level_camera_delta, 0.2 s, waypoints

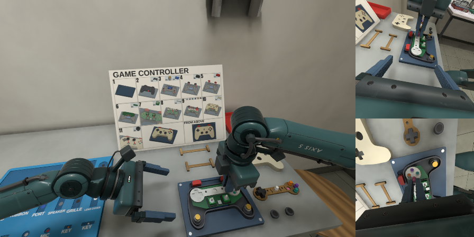R 137 400 246, 0 100 0, 18 0 -98, 7. L -29 387 220, 85 50 14, 16 0 -99, 110. Base. Head 0 36. Camera 449, 0 58 81, 100 0 0

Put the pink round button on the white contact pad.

R501504500500500500510 L500500500 B500500500
